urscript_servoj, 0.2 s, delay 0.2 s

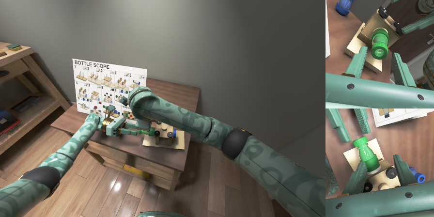R joints 63 -3 -68 93 77 -129 41, 473 83 897, 37 6 -93, 92 -18 36, 50. L joints 32 25 -21 61 152 -110 144, 471 149 826, -11 -99 -8, -87 5 50, 46. Torso joints 299. Base. Head 3 48. Camera 160 5 1333, 67 4 -74, 5 -100 0
servoj([1.0925, -0.0511, -1.1892, 1.6221, 1.3452, -2.2535, 0.7232]) # right
rq_move(139) # right
servoj([0.5671, 0.4322, -0.3713, 1.0596, 2.6446, -1.9188, 2.5093]) # left
rq_move(149) # left
set_torso([0.299])
set_base([0.000, 0.000, 0.0000])
set_head([0.0540, 0.8370])

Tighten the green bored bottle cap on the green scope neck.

servoj([1.0464, -0.0621, -1.2743, 1.6280, 1.2557, -2.1790, 0.6103]) # right
servoj([0.5590, 0.4104, -0.3801, 1.0852, 2.6081, -1.8735, 2.5084]) # left
set_base([0.000, 0.000, -0.0002])
